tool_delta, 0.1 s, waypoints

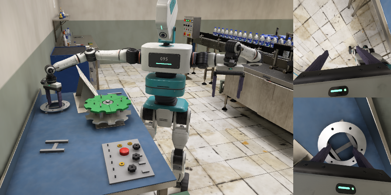R -662 667 1529, 0 100 0, -91 0 41, 92. L 430 439 1147, 0 100 0, -99 0 15, 118. Base. Camera 699, 0 37 93, 100 -1 0

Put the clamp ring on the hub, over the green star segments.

R500500504500500500519 L501500500499500500500
